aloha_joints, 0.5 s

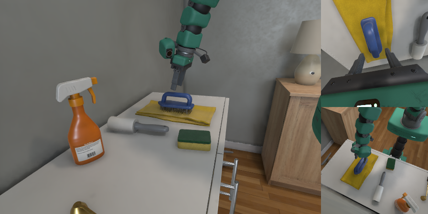R joints 28 11 -3 26 23 9 -39, 557 -227 128, 27 -2 -96, 6 100 -1, 60. Torso joints 380. Camera 354 418 302, 37 -85 -37, -92 -38 -5
[0.497, 0.194, -0.059, 0.458, 0.402, 0.165, -0.688, 0.54, 0.380]

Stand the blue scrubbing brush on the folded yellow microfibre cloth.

[0.530, 0.123, -0.095, 0.466, 0.434, 0.229, -0.681, 0.54, 0.379]
